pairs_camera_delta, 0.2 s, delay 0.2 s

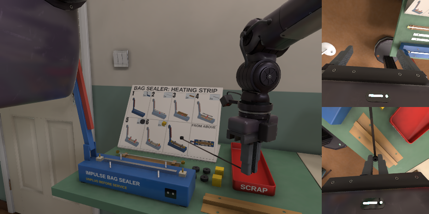R 202 139 465, 0 98 18, 87 -9 49, 12. L -387 -153 788, 0 98 18, 94 6 -33, 110. Base. Camera 341, 0 -98 -18

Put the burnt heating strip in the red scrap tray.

R: position x=+7 y=+1 z=+0 rotation rx=+0.0 ry=+12.2 rz=+2.4 grip=-11 | L: position x=+0 y=+0 z=+0 rotation rx=+0.0 ry=+0.0 rz=-0.1 | base forward=+0 left=+0 turn_left=+0.0
